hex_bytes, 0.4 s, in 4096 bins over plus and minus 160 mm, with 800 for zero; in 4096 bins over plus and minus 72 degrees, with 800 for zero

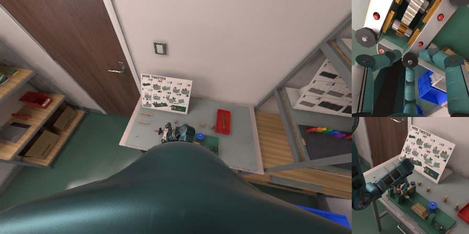R -11 795 250, 0 100 1, 99 0 -15, 36, tips 0 -27 152, 23 13 152, -23 13 152. Base. Camera 919, 0 87 50, 100 0 0

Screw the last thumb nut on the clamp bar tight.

7FB8067FD8017FA652BF4800800800800800800800800800800800800
